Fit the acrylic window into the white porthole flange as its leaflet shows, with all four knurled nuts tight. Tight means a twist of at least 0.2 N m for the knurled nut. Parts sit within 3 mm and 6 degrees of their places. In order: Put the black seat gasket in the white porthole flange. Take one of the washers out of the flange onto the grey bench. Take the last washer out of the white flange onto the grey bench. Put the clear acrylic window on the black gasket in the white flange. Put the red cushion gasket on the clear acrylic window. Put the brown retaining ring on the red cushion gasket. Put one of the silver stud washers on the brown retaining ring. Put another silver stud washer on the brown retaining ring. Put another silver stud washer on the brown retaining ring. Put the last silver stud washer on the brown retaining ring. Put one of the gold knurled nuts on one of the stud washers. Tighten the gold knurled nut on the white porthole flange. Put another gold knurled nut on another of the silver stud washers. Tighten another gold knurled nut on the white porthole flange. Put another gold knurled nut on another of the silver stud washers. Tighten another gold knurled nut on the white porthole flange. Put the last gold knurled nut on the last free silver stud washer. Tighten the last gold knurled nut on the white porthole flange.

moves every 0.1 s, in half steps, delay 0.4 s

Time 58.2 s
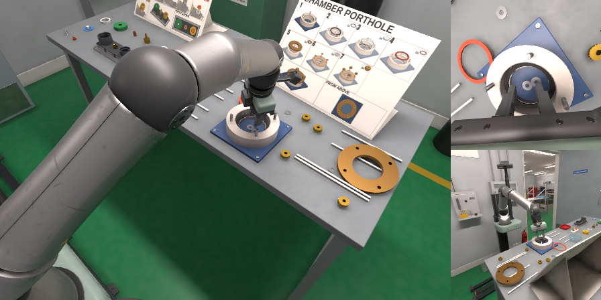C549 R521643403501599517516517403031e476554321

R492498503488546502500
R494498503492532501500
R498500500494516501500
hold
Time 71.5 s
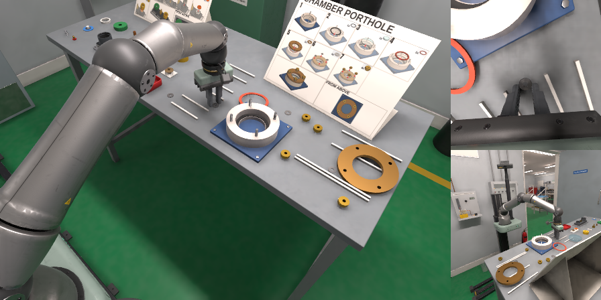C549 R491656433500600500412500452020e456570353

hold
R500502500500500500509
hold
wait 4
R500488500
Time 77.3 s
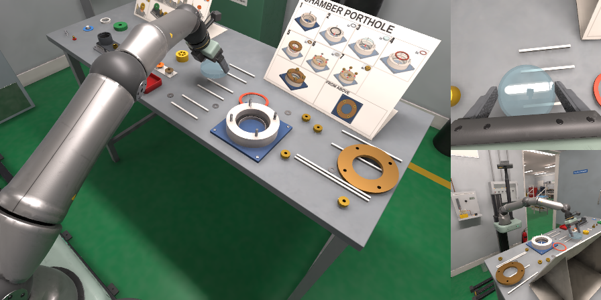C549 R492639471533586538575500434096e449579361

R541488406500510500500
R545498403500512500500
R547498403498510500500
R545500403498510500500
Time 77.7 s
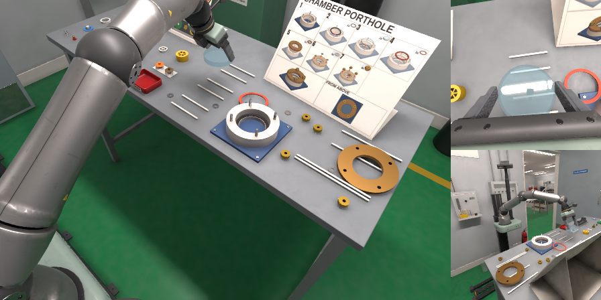C549 R498625457535587536571500430096e452561350

R543500404500512500500
R543500406500512500500
R545500403498510500500
R543504406498510500500
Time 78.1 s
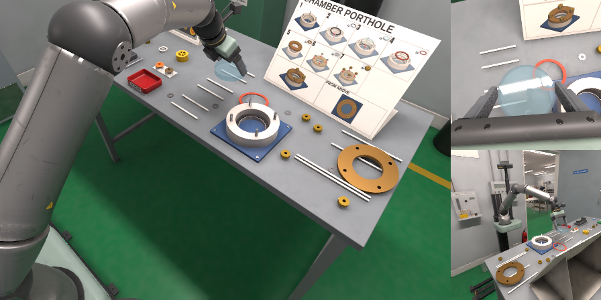C549 R508625436538587533565500424096e454547336

R540512410500510500500
R529532434500508500500
R519548458
R511552480500502500500
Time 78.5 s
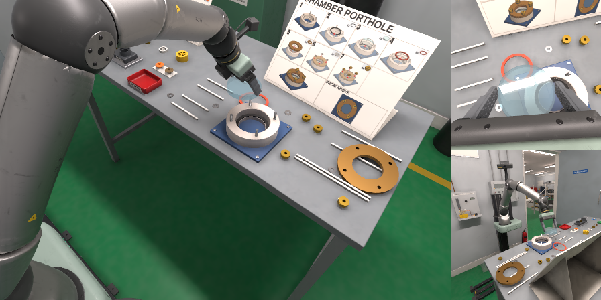C549 R517625414541587529559500419096e454538324

R505544491
R500526498
hold
hold
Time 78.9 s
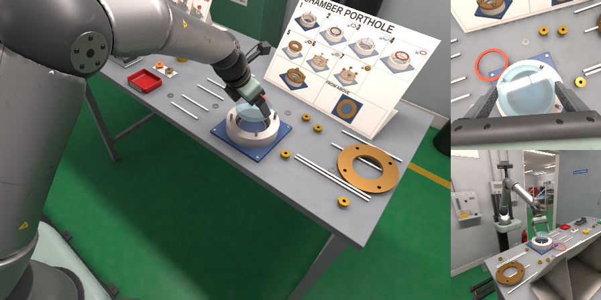C549 R522634404542586528556500417096e456538321

hold
hold
hold
hold
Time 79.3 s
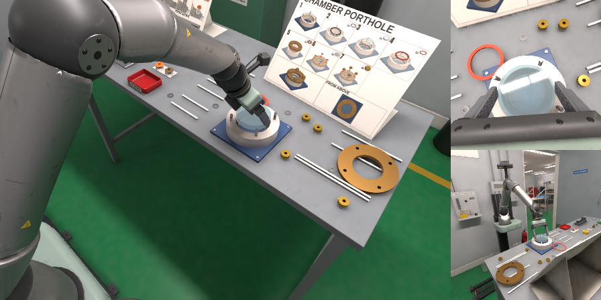C549 R522638404542586528556500417096e456539322

R500498500
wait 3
R500504500
R500510500
R500510500
R500508500
R500506500
R500506500
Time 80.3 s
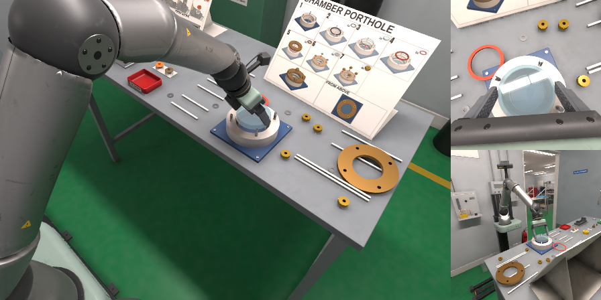C549 R522639404542586528556500417096e456539323

R500508500
R498510500
R500512500
R500512500
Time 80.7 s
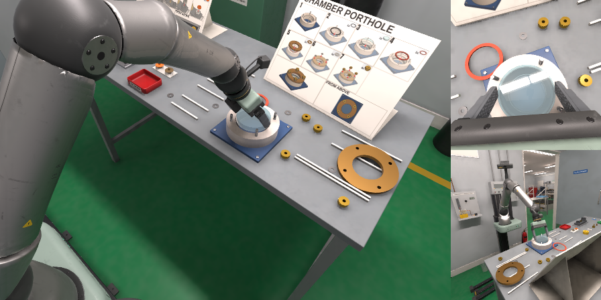C549 R522640404542586528556500417096e457539323

R500506500
R500504500
hold
hold
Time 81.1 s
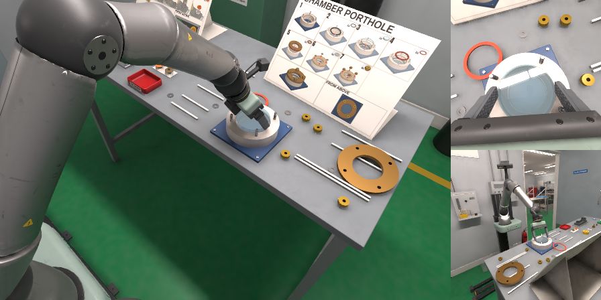C549 R522642404542587528556500417096e457540324

R500500500500500500514
R500500500500500500511
hold
hold
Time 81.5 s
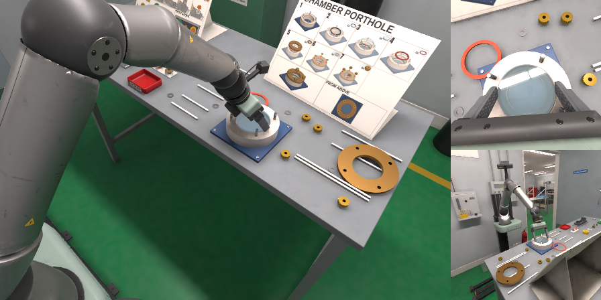C549 R522643404542586528556500417096e457541325

R500496500
R500474500
R501450506500500500460
R504448536496500503460
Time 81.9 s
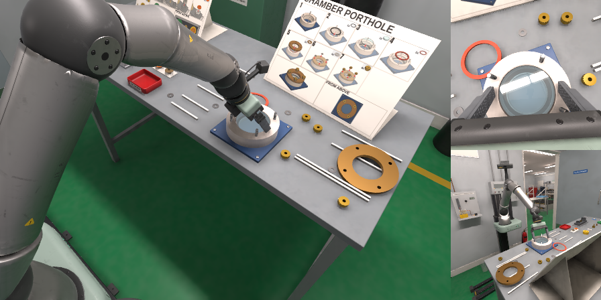C549 R522643404542586528556500417107e457540325

R508464570492500503473
R509484592490502504500
R509494600490502504500
R509502602490500504500
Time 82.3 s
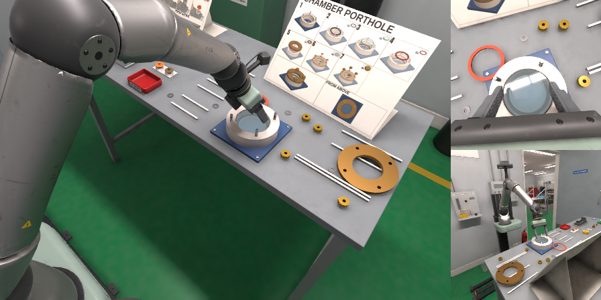C549 R522634409541587526556499417065e457540323

R510508594490500504500
R507520564
R503530532
R502518512500500498500
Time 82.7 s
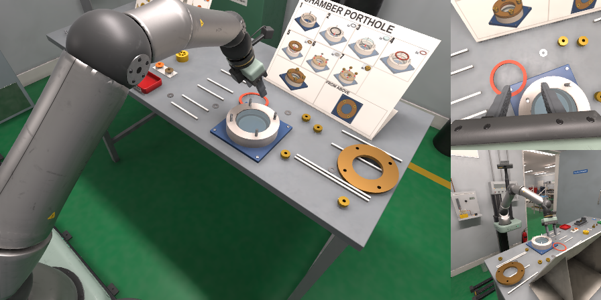C549 R524633428538590520555495417050e462556338

R503506504
hold
hold
hold
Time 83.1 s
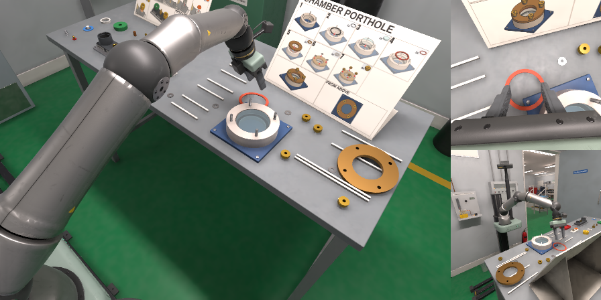C549 R525637437537591517555493417050e463568347

hold
R500520502499500504500
R500542502497500507500
R502548502495500507500
R500540500495500507500
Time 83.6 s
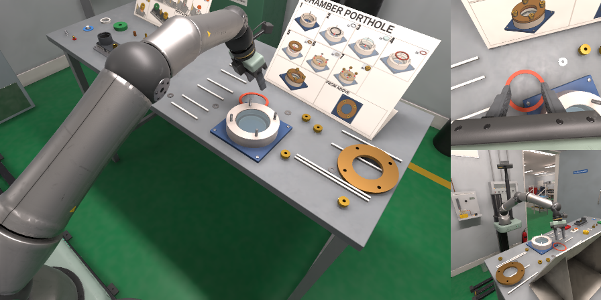C549 R526638437538591517555493417050e464568347

R500532500497500505500
R500526500499500504500
R498520500498500502500
R500516500
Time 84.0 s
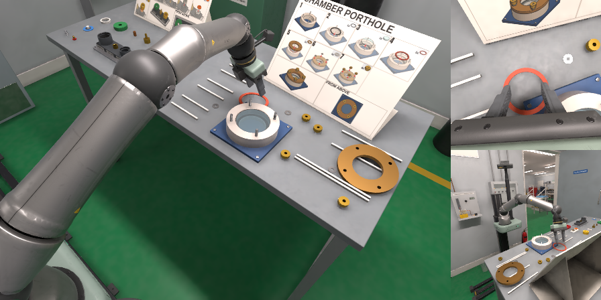C549 R526647437533593514555493417050e466575350

R498512498
R500510498
R500508500
R500506500
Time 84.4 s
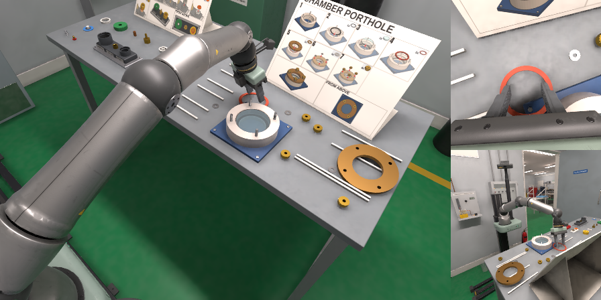C549 R526651437531594513556493417050e466578351

hold
R500502500
hold
R500500500
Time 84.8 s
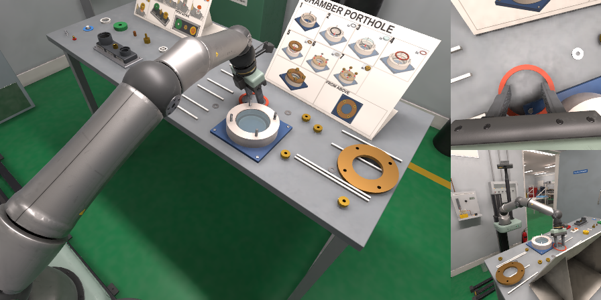C549 R525653437531594513556493417050e467578351

R500498500500500500518
R500498500500504500500
R500500500500508500500
R500502500500510500500
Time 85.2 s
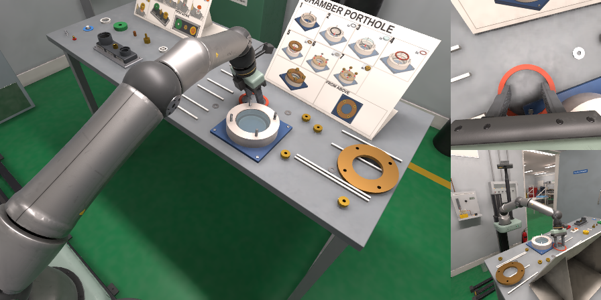C549 R525653437531594513556493417050e467579351

R502496498500510500500
R502474498
R500448500
R498424498
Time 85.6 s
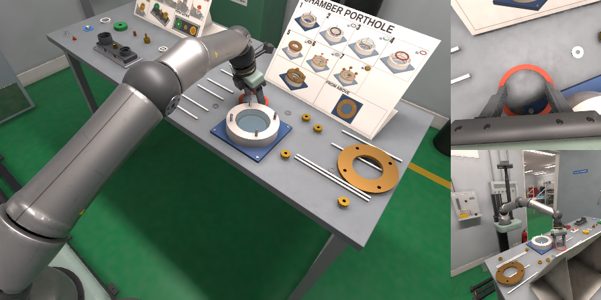C549 R525653437532594512551493415064e466579351

R498412488
R498412466504498499500
R494430440506496499500
R492456418508494497500
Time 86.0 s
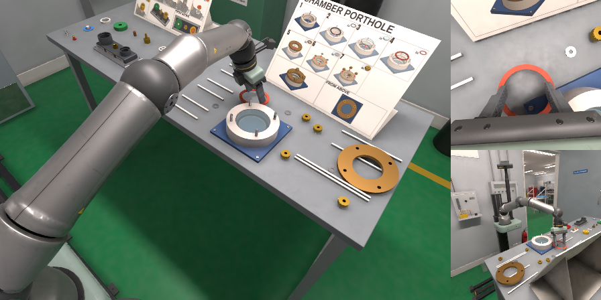C549 R526645437532594511549493413064e465576351

R491482408510494496500
R490502404510494496500
R489516411508494497500
R491534433504496499500
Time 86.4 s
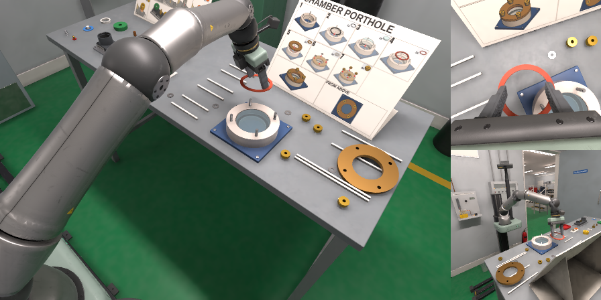C549 R525629427533593515551495414064e463555337

R495548458502498500500
R499554480
R499544492
R500526498
